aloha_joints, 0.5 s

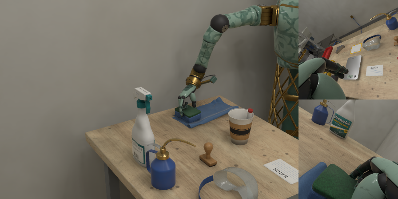R joints 98 39 -25 93 -36 57 50, 366 -441 926, 34 17 -93, 76 -63 16, 32, tips 12 8 105, 12 68 106, 5 37 61. L joints 141 5 84 83 104 87 -103, 378 -36 1298, 0 0 -100, -100 0 0, 81, tips 13 10 103, 18 -89 104, 3 -89 105. Torso joints 825. Camera 1943 -129 1739, -87 -26 -42, -27 96 -3
[2.458, 0.081, 1.461, 1.452, 1.819, 1.511, -1.790, 1.00, 0.013, 0.010, 0.103, 0.018, -0.089, 0.104, 0.003, -0.089, 0.105, 1.718, 0.684, -0.445, 1.631, -0.636, 1.003, 0.869, 0.40, 0.012, 0.008, 0.105, 0.012, 0.068, 0.106, 0.005, 0.037, 0.061, 0.825]

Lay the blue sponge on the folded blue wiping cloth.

[2.457, 0.080, 1.461, 1.451, 1.818, 1.511, -1.790, 1.00, 0.013, 0.010, 0.103, 0.018, -0.089, 0.104, 0.003, -0.089, 0.105, 1.714, 0.685, -0.443, 1.630, -0.636, 1.005, 0.869, 0.68, 0.013, -0.007, 0.104, 0.013, 0.084, 0.105, 0.005, 0.037, 0.062, 0.825]
